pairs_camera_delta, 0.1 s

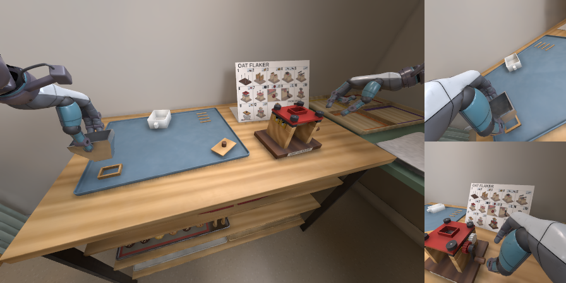R 504 -136 567, -52 74 43, -30 -63 72, 26, tips 21 26 153, 22 90 155, 9 54 93. L -341 -14 402, 0 78 62, 29 60 -75, 54, tips 21 -19 153, 30 -93 154, 6 -93 155. Camera 399, 0 -78 -62

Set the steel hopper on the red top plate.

R: position x=+0 y=+0 z=+0 grip=+1 thumb thumb_x=+0 thumb_y=-1 thumb_z=+0 index index_x=+0 index_y=+0 index_z=+0 middle middle_x=+0 middle_y=+0 middle_z=+0 | L: position x=+15 y=-28 z=-15 rotation rx=-0.1 ry=+0.0 rz=+0.1 grip=-15 thumb thumb_x=+1 thumb_y=-10 thumb_z=-1 index index_x=+0 index_y=+7 index_z=-1 middle middle_x=+0 middle_y=+3 middle_z=-1
